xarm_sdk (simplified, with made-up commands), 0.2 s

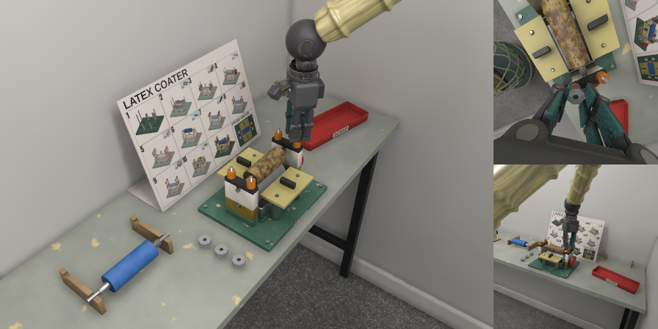R 641 -467 179, 0 -1 -100, 53 -85 1, 24. Base. Camera 432 396 792, 29 -72 -63, -93 -37 0
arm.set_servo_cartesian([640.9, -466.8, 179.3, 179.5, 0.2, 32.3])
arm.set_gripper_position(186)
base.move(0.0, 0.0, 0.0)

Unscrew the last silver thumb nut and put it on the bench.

arm.set_servo_cartesian([640.7, -466.4, 176.8, 179.9, 0.0, 60.8])
arm.set_gripper_position(0)
base.move(-0.1, 0.0, 0.0)
